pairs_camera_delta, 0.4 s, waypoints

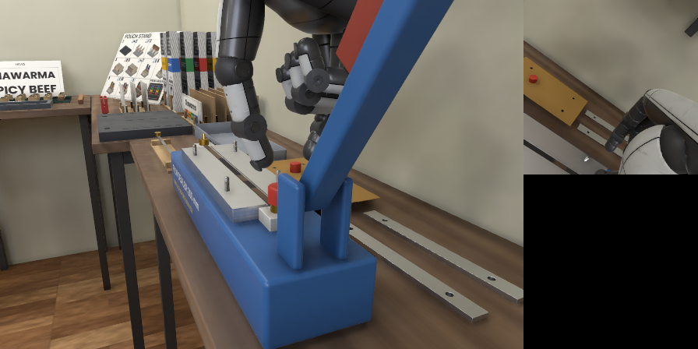R 25 -28 365, 1 95 31, 93 -12 35, 15, tips 21 40 177, 22 93 178, 9 61 105, -14 58 94, -30 56 85. Base. Camera 205, 0 -95 -31

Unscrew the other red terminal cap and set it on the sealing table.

position x=-10 y=+21 z=-42 rotation rx=-0.4 ry=+0.0 rz=+0.4 grip=-1 thumb thumb_x=+0 thumb_y=+0 thumb_z=+0 index index_x=-1 index_y=+0 index_z=+1 middle middle_x=+0 middle_y=+0 middle_z=+0 ring ring_x=+0 ring_y=+0 ring_z=+0 little little_x=+0 little_y=+0 little_z=+0 | base forward=+0 left=+0 turn_left=+0.0
